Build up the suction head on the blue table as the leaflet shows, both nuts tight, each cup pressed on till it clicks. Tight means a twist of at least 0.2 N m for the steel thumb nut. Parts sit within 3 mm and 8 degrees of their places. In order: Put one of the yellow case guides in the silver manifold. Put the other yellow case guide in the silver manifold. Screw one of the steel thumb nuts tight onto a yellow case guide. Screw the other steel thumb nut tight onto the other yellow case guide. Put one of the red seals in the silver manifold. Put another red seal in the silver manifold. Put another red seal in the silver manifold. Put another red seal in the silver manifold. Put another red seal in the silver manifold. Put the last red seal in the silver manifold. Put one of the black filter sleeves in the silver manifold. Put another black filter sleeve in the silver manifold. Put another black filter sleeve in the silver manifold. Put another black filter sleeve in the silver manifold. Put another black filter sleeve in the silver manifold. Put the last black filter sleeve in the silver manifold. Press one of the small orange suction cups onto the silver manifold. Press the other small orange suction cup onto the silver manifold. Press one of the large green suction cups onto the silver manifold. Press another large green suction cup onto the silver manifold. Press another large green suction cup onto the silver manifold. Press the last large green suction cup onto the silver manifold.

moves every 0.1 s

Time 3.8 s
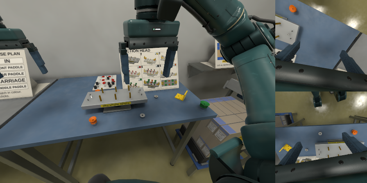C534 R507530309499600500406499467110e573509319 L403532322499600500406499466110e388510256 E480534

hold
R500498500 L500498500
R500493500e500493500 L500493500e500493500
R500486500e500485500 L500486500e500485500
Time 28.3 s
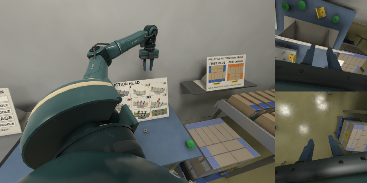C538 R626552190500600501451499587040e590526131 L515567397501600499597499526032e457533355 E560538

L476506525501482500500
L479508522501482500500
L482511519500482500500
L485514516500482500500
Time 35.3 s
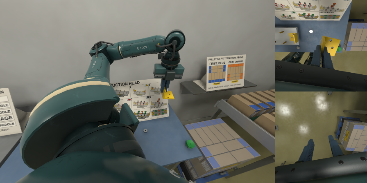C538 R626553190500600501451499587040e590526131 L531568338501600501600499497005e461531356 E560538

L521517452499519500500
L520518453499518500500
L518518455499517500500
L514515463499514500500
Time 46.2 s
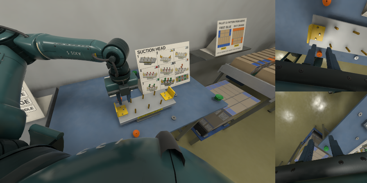C546 R615549292499600501404499527040e632523225 L488581313501600500593500536032e413524319 E515546

L554510500500501500500
L554513501501502500500
L553517502
L552519501500501499500
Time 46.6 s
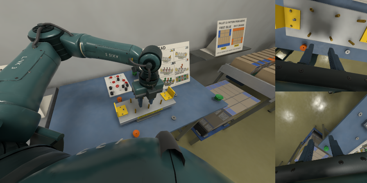C546 R615549292499600501404499527040e632523225 L509585313500600500594500534040e439525326 E515546

L551521501500501499500
L551523501500501499500
L550526501500502499500
L547529501
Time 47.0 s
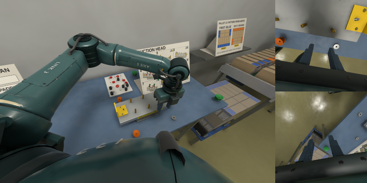C546 R615549292499600501404499527040e632523225 L534596313500600499595500532040e461532326 E515546

L543532501501501499500
L538534501501501499500
L525531501501501499500
L513524501
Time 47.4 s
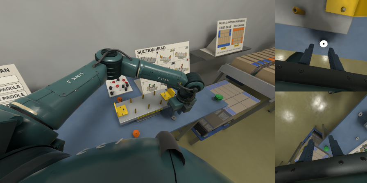C546 R615549292499600501404499527040e632523225 L550610313500600499595500530040e477540321 E515546

L504513502
L501504501
hold
hold
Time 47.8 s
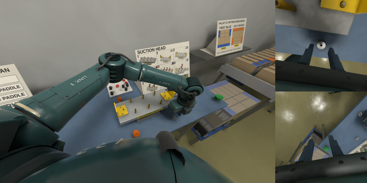C546 R615549292499600501404499527040e632523225 L551613313501600500595499530040e478542320 E515546

L500508500
L500516500
L500516500
L500511501
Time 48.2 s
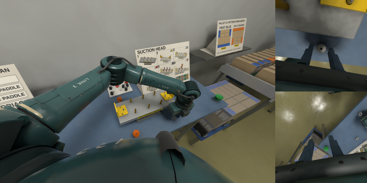C546 R615549292499600501404499527040e632523225 L551619313501600500595499530040e479545319 E515546

L500507500
hold
L500501500
L500500500500501500460
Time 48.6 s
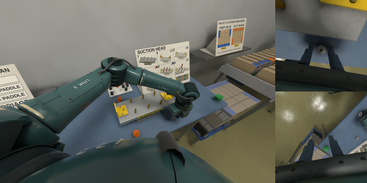C546 R615549292499600501404499527040e632523225 L551620313501600500595499530040e479546319 E515546

hold
hold
hold
hold
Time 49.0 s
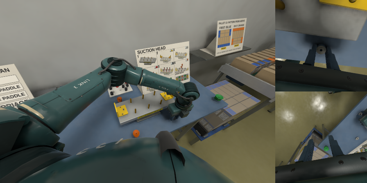C546 R615549292499600501404499527040e632523225 L551620313501600500596499529025e479546319 E515546

hold
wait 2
L500491500500499500500
L499480501500498500500
L492468501500495500500
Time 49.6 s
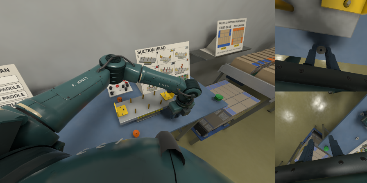C546 R615549292499600501404499527040e632523225 L550614314501600500595499532025e478544320 E515546

L483461501500493500500
L472462501500492501500
L464465502499491501500
L459469502499491500500
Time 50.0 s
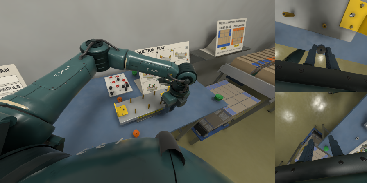C546 R615549292499600501404499527040e632523225 L537598314501600500590499544025e466534324 E515546

L455474502500491500500e456480507
L453479501499491501500e454482504
L450483501499491501500
L449487502499491501500
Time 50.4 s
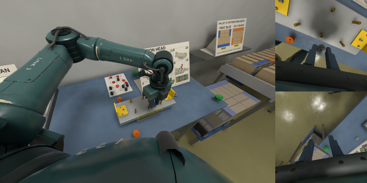C546 R615549292499600501404499527040e632523225 L519590315501600500584499554025e445527327 E515546

L449490503500491501500
L448493503500491501500
L448497502499491500500
L449505501499491500500
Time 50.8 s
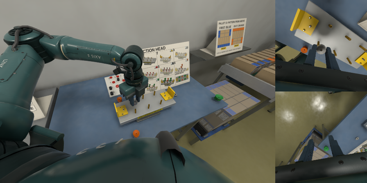C546 R615549292499600501404499527040e632523225 L494586316502600500575499566025e422526323 E515546

L453513501500491501500
L467519500500493501500
L483521500500495501500
L494518500
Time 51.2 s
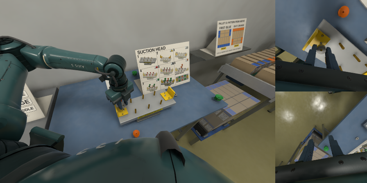C546 R615549292499600501404499527040e632523225 L481595316501600500568499573025e408530317 E515546

L498512500
hold
L500501500
hold
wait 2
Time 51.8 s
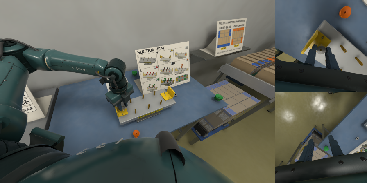C546 R615549292499600501404499527040e632523225 L481597316501600500568499573025e407532317 E515546

L500501500
L500502500
L500504500
L500505500
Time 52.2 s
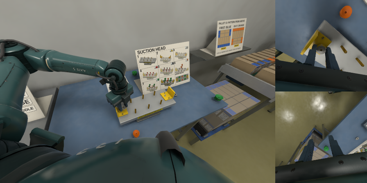C546 R615549292499600501404499527040e632523225 L481598316501600500568499573025e407532317 E515546

L500505500
L500505499
L500505499e499499500
L500504500e499498500
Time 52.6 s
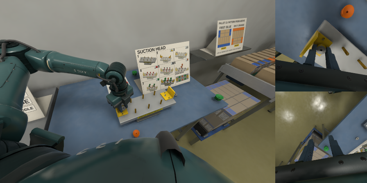C546 R615549292499600501404499527040e632523225 L481599316501600500568499573025e408532317 E515546

hold
L500501500
hold
hold
L500501500499523500500
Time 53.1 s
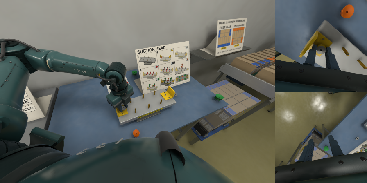C546 R615549292499600501404499527040e632523225 L481599316501600500571499570025e408532317 E515546

L500501500499546500500
L500501500500553500500e499499500
L500501500500554499500
L500501500500556500500
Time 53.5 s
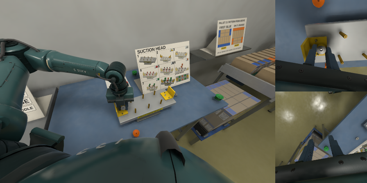C546 R615549292499600501404499527040e632523225 L481599316501600499600499508025e407532317 E515546

L500501500500555500500e501498501
L500501500500554499500
L500501500500555499500
L500501500500555500500
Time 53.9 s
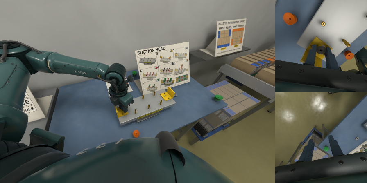C546 R615550292499600501404499527040e632524225 L482601316500600499566499424025e408533317 E515546

L500501500500555500500e501498500
L500501500500555500500
L500501500500554500500
L500500500499554500500
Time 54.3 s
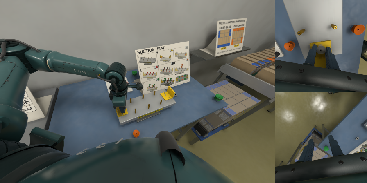C546 R615549292499600501404499527040e632523225 L482600316499600499489499401025e408532317 E515546

L500500500499555500500e499497500
L500500500500555499500
L500500500500554500500
L500500500500554500500
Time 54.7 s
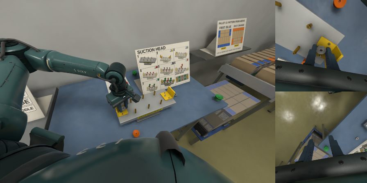C546 R615549292499600501404499527040e632523225 L482600315499600500419499441025e408532317 E515546

L500500500500554500500e500497500
L500500500500555500500
L500500500500555500500
L500500500500554500500e499499500
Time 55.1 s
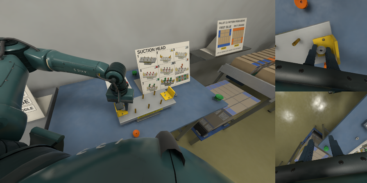C546 R615549292499600501404499527040e632523225 L482600315499600500400499510025e408531317 E515546

L500500500500554500500
L500500500500555500500
L500500500500555500500e499498500
L500500500500554500500
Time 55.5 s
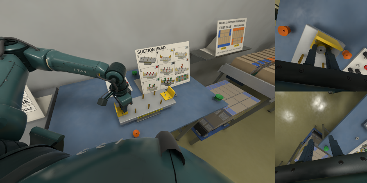C546 R615549292499600501404499527040e632523225 L481600315500600501448499586025e408531317 E515546

L500500500499551500500
L500500500499531500500
L500500500500511500500
hold
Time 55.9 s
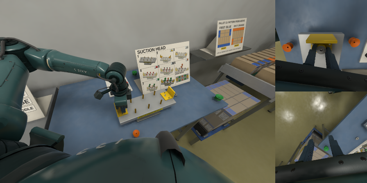C546 R615549292499600501404499527040e632523225 L481600316500600500484500599025e408531317 E515546

hold
L500500500500500500514
L500500500500500500504
L499500500500496500500
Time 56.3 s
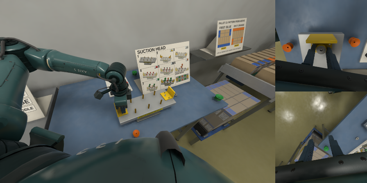C546 R615549292499600501404499527040e632523225 L481600316500600500484500599029e408531317 E515546

L499500500500477500500e498497499
L500500500500458500500
L501499500500449500500
L500500500500447500500
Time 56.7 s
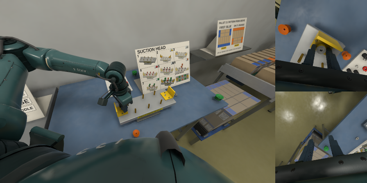C546 R615549292499600501404499527040e632523225 L481599315500600500429500571029e408530317 E515546

L500500500500446500500e499499500
L500500500500447500500
L500500500500447500500
L500501500500447500500
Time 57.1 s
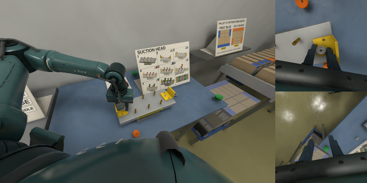C546 R615549292499600501404499527040e632523225 L481600315499600500400499507029e407531317 E515546

L500500500500447500500e501498500
L500500500500447500500
L500500500500447500500
L500500500500447500500
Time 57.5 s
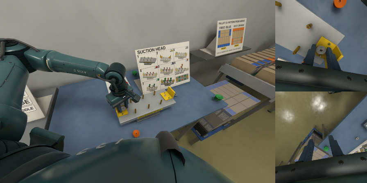C546 R615549292499600501404499527040e632523225 L482600316499600500433499426029e407532317 E515546

L500500500500447500500e500500500
L500500500500447500500
L500500500500447500500
L500500500499447500500e501499500
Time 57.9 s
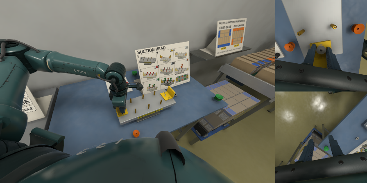C546 R615549292499600501404499527040e632523225 L482600316500600499497499400029e407532317 E515546

L500500500500447500500
L500499500500447501500
L500500500500447500500
L500500500500447500500e501499500
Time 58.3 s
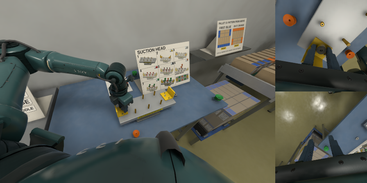C546 R615549292499600501404499527040e632523225 L482600316501600499577499436029e407533317 E515546

L500500500500447500500
L501500500500447500500
L500500500500447500500
L500500500500446500500e502499500
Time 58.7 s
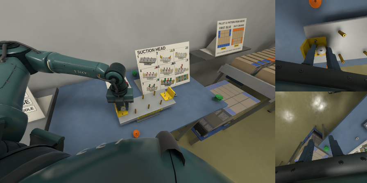C546 R615550292499600501404499527040e632524225 L481600316501600499600499502029e407533317 E515546

L500500500500447501500
L500500500500447501500
L500500500500447500500
L500500500500449500500e500498500
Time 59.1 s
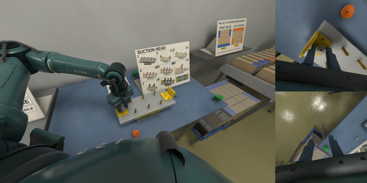C546 R615549292499600501404499527040e632523225 L481600316501600500560499580029e408533317 E515546

L500500500500462500500
L500500500500476500500
L500500500500489500500
L500500500500497500500
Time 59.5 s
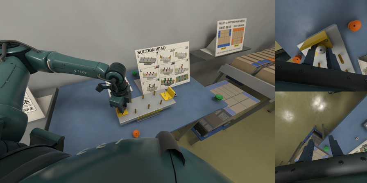C546 R615549292499600501404499527040e632523225 L481600316501600500533499595029e408533317 E515546

hold
L500500500500500500471
hold
hold
hold
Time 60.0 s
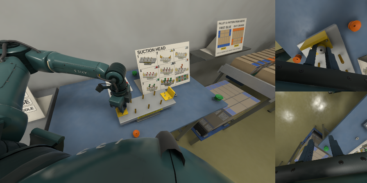C546 R615549292499600501404499527040e632523225 L481600316501600500533499595024e408533317 E515546

L500500500500504500500
L500500500500523500500
L500500500500543500500
L500500500500552500500
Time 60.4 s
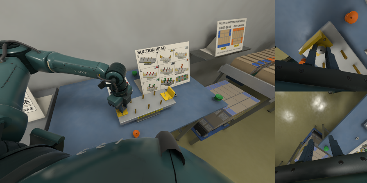C546 R615549292499600501404499527040e632523225 L481600316501600500554499584023e408533317 E515546

L500500500500555500500e500497500
L500500500500555500500
L500500500500555500500
L500500500500554499500
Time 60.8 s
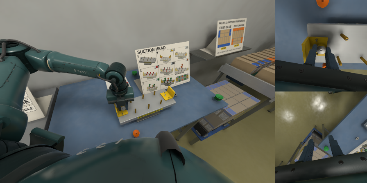C546 R615549292499600501404499527040e632523225 L481600316501600500600499507023e408532317 E515546

L500500500500554500500e499497500
L500500500500555500500
L500500500499555500500
L500500500500554500500
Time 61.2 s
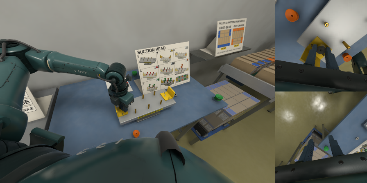C546 R615549292499600501404499527040e632523225 L482600316500600499573499431023e408532317 E515546

L500500500500554499500e499497499
L500500500500554500500
L500500500500554500500
L500500500500555500500
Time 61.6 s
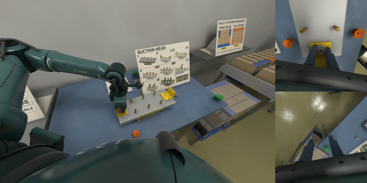C546 R615549292499600501404499527040e632523225 L482600316500600499499499400023e408532317 E515546

L500500500500555500500e499498500
L500499500499554500500
L500499500500554500500
L500499500500554500500
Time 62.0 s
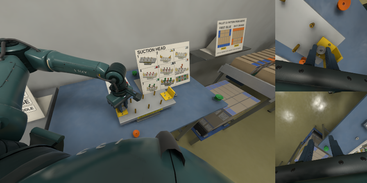C546 R615549292499600501404499527040e632523225 L482600315499600500425499433023e408532317 E515546

L500499500500554500500e500497500
L500499500500555499500
L500499500500555500500
L500499500500554500500
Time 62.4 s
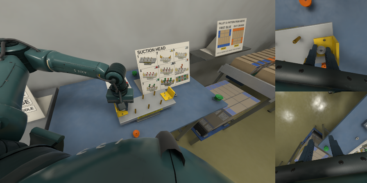C546 R615550292499600501404499527040e632523225 L482600315499600500400499510023e408532317 E515546

L500499500500554500500e501497500
L500499500500555500500
L500499500500555500500
L500499500500554500500
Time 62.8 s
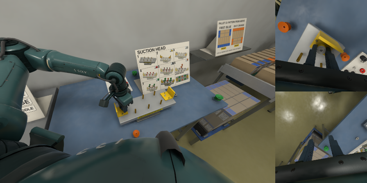C546 R615549292499600501404499527040e632523225 L481600315500600501440499580023e408531317 E515546

L500499500500550500500e500497500
L500499500500532500500
hold
L500499500500502500500
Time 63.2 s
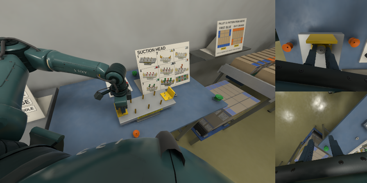C546 R615550292499600501404499527040e632523225 L481601316500600501484499599023e408531317 E515546

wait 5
L500498500
hold
hold
L500498501500500500515
L500498501500500500505
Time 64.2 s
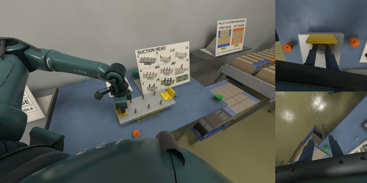C546 R615550292499600501404499527040e632523225 L481601316500600501485499599024e408531317 E515546

hold
hold
L500501500499488500500
L500500500499466500500
